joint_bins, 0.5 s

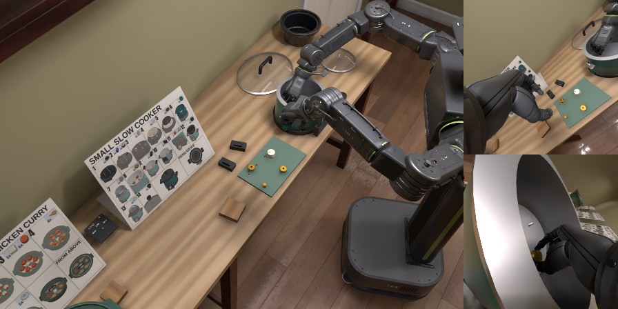R joints 89 45 -103 89 104 -38 -48, 585 -136 66, 27 -5 -96, 18 98 0, 9, tips 6 23 105, 18 53 106, 6 36 59, -8 34 54, -18 32 49. L joints 129 50 -112 94 107 -61 13, 563 199 320, -1 -1 -100, -87 49 0, 20, tips 13 -17 104, 13 -62 105, 6 -37 62, -9 -34 55, -19 -34 49. Torso joints 732. Base. Camera 569 1144 1399, 12 -59 -80, -98 -19 0

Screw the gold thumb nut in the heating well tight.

128 128 128 128 128 128 128 56 126 113 130 126 143 132 128 128 128 128 128 128 128 128 128 128 128 128 128 128 128 128 62 128 128 128 128 128 128 128 128 128 128 128 128 128 128 128 128 128 128 128
